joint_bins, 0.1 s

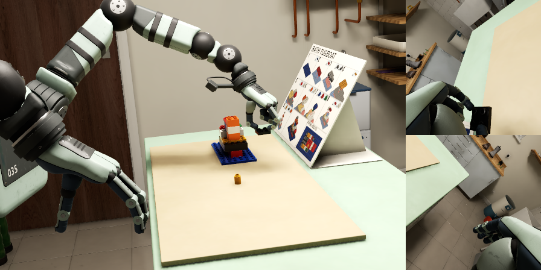R joints 158 69 53 103 77 -15 -68, 463 -371 213, 0 0 -100, 98 21 0, 81, tips 13 -10 103, 18 89 104, 3 89 105, -11 90 102. L joints 148 33 -6 87 -6 -29 -49, 571 370 119, 1 0 -100, -92 39 -1, 16, tips 14 -20 91, 14 -59 92, 5 -37 53, -9 -37 47. Torso joints 603. Base. Camera 748 -957 490, -23 94 -27, 97 22 -8

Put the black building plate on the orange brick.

128 128 128 128 128 128 128 255 128 128 128 128 128 128 128 128 128 128 128 128 139 133 117 130 126 122 120 3 128 130 129 127 126 129 128 128 128 128 128 128 128 128 128 128
